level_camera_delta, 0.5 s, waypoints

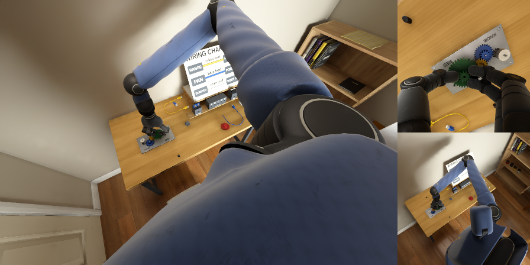R -255 719 441, -3 100 1, -100 -3 9, 17, tips 0 -21 158, 15 18 160, -15 18 160. Base. Camera 792, 0 85 53, 100 0 0

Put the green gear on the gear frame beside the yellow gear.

R501503500500499501485t500503498i500497498m500497498 B500500500
